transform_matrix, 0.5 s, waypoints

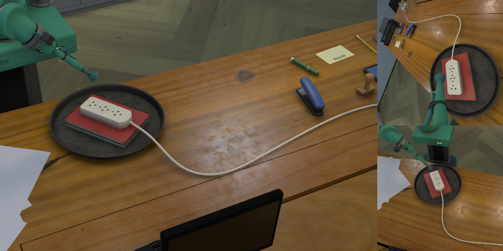R 488 129 186, 12 67 -73, 52 -67 -53, 40. Camera 1750 -346 1148, -64 41 -65, 51 86 4
matrix: 0.843 0.524 0.118 0.488 0.321 -0.668 0.671 0.129 0.430 -0.528 -0.732 0.186; gripper: 0.040

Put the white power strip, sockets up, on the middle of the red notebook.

matrix: 0.848 0.515 0.129 0.488 0.291 -0.654 0.699 0.127 0.444 -0.555 -0.704 0.191
